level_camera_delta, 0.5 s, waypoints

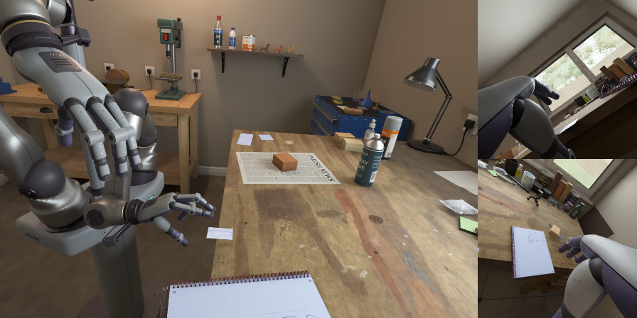R -207 171 359, 0 100 0, 86 0 -52, 106, tips 17 -25 128, 30 128 130, 5 129 130, -19 129 126. L -82 446 539, 86 52 -3, -52 86 2, 106, tips 17 12 136, 28 -115 137, 6 -115 138, -11 -31 88. Camera 1365, 3 41 91, 100 -6 0

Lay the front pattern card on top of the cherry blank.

R500500500t500499499i500500500r500500500 L534513501500500500461t500476501i498522501m500523500r500500500
